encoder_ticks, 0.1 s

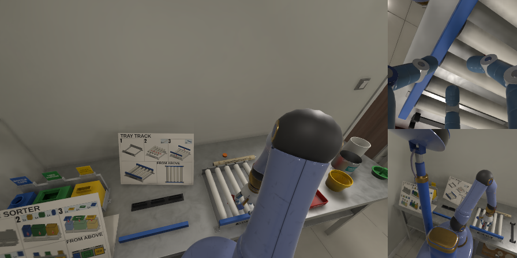R joints 38 20 3 136 -1 23 -35, 315 -181 119, 1 1 -100, 100 -1 1, 38, tips 0 -27 146, 23 14 147, -23 13 146. Torso joints 590. Base. Camera 24 131 828, 77 -18 -61, -23 -97 0
2483,2280,2077,3599,2042,2312,1652,38,0,-27,146,23,14,147,-23,13,146,590,0,0,2048

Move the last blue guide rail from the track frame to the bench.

2520,2295,2070,3599,2035,2297,1615,38,0,-27,146,23,14,146,-24,13,146,590,0,0,2048
